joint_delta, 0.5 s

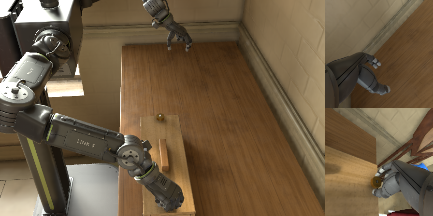R joints 46 103 -69 98 74 -34 37, 406 -602 113, 0 1 -100, 89 -45 0, 19, tips 7 18 104, 20 61 106, 6 38 58, -8 35 52, -18 34 46. L joints 100 45 -100 120 59 -71 75, 510 112 193, 0 0 -100, -99 12 0, 60, tips 12 -3 104, 20 -75 106, 6 -76 105, -8 -34 55, -18 -33 50. Torso joints 742. Base. Camera 349 -1167 893, 6 78 -62, 100 -7 0

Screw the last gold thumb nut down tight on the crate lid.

R500500500500500500500481t499517499i502483498m500500499r500500500l500500500 L500500500500500500500501i500500500m500500500r500500500l500500500 B500500500
